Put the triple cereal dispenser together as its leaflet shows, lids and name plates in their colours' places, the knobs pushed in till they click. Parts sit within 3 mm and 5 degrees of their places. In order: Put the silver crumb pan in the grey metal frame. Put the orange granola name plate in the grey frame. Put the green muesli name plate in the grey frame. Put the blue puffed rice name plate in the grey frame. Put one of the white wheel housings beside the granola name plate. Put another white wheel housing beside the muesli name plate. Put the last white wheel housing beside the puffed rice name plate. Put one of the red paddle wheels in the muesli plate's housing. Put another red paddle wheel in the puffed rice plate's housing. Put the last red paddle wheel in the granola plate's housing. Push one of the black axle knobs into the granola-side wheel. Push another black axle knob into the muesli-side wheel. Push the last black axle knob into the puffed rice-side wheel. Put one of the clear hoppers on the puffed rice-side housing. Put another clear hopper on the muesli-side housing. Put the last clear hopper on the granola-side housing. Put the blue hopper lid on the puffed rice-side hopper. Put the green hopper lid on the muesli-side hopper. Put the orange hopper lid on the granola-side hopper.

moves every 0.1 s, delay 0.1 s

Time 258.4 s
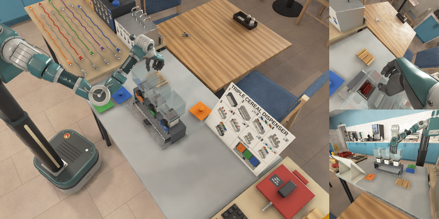C555 R482756505480597484566525570033t515523624i521571625m504571625r488571622l473573610e426733437

R471466503502509497500
R451479506503515495500
R439489508504520493500e486517484
R433498509504522492500e485518487
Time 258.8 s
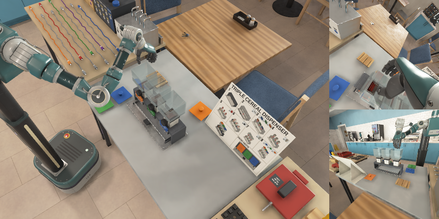C555 R470746507484598490577519561046t515516624i521577625m504577626r487578622l473579610e425732433

R432504510503523492500e493501484
R436515510502521492500e501483480
R444532508502519493500e499492487
R454548506501515495500e491513496
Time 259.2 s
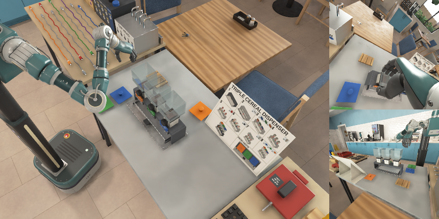C555 R442752510495600498594505533046t515516624i521577625m504577626r487578622l473579610e422733426

R465558505501511497500
R476563504500507498500
R482566502500505499500
R488566502500504499500
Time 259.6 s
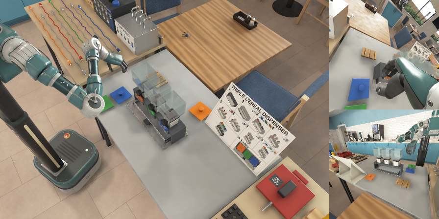C555 R432776512498600499598502521046t515516624i521577625m504578626r487578622l473579610e415744426

R491566501500503499500
R494564501
R496559500
R498547500501500499500
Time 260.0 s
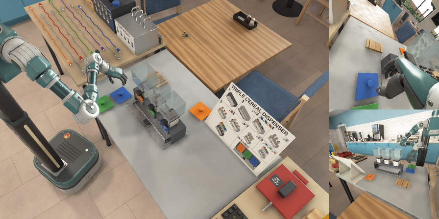C555 R429802513499600499598501518046t515516624i521577625m504578626r487578622l473579610e406753424

R498534499
R499521500
R499513500
R499506500
